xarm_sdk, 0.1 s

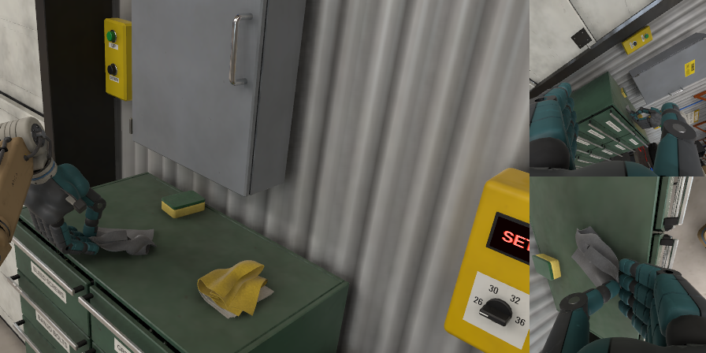R 517 -380 40, 34 -31 -89, -63 63 -45, 0, tips 0 -10 177, 43 13 182, 14 13 182, -14 13 182, -43 13 182. L 646 133 100, 42 -91 -3, -44 -23 87, 156, tips 0 96 180, 43 -93 184, 14 -93 184, -14 -93 184, -43 -93 184. Camera -474 -667 634, 91 -8 -40, -4 -99 9
right.set_servo_cartesian([516.9, -380.0, 39.8, -153.0, 1.2, -134.8])
right.set_gripper_position(0)
right.move_thumb(0.0, -10.1, 176.6)
right.move_index(42.7, 12.9, 182.2)
right.move_middle(14.2, 12.9, 182.2)
right.move_ring(-14.2, 12.9, 182.2)
right.move_little(-42.7, 12.8, 182.2)
left.set_servo_cartesian([646.5, 133.1, 99.7, 92.0, -30.0, 24.0])
left.set_gripper_position(850)
left.move_thumb(0.0, 96.5, 180.3)
left.move_index(42.7, -93.0, 183.6)
left.move_middle(14.2, -93.0, 183.6)
left.move_ring(-14.2, -93.0, 183.6)
left.move_little(-42.7, -93.0, 183.6)

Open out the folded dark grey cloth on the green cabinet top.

right.set_servo_cartesian([518.5, -379.9, 40.9, -154.8, 1.5, -134.8])
right.move_thumb(0.0, -4.9, 174.4)
right.move_index(42.7, 9.9, 181.2)
right.move_middle(14.2, 10.0, 181.1)
right.move_ring(-14.2, 10.0, 181.1)
right.move_little(-42.7, 9.9, 181.2)
left.set_servo_cartesian([646.6, 133.1, 99.7, 92.0, -29.9, 24.0])
left.move_thumb(0.0, 96.3, 180.4)
left.move_index(42.7, -92.0, 183.5)
left.move_middle(14.2, -92.0, 183.5)
left.move_ring(-14.2, -92.0, 183.5)
left.move_little(-42.7, -92.0, 183.5)
